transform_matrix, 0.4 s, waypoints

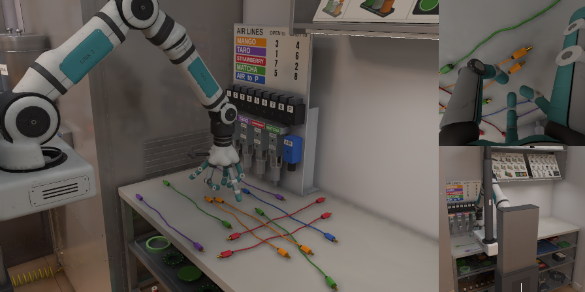R 606 16 57, -1 0 -100, 99 13 -1, 27, tips 0 -22 133, 112 -36 130, 13 17 133, -13 17 133, -109 -36 132. Base. Camera -84 -932 594, 55 77 -32, 81 -58 0
matrix: -0.126 0.992 -0.007 0.606 0.992 0.126 -0.002 0.016 -0.001 -0.007 -1.000 0.057; gripper: 0.027; thumb: 0.000 -0.022 0.133; index: 0.112 -0.036 0.130; middle: 0.013 0.017 0.133; ring: -0.013 0.017 0.133; little: -0.109 -0.036 0.132
base: 0.000 0.000 0.000

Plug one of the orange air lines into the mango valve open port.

matrix: -0.134 0.991 -0.007 0.607 0.991 0.134 -0.003 -0.004 -0.002 -0.007 -1.000 0.016; gripper: 0.028; index: 0.113 -0.037 0.129; little: -0.113 -0.037 0.128
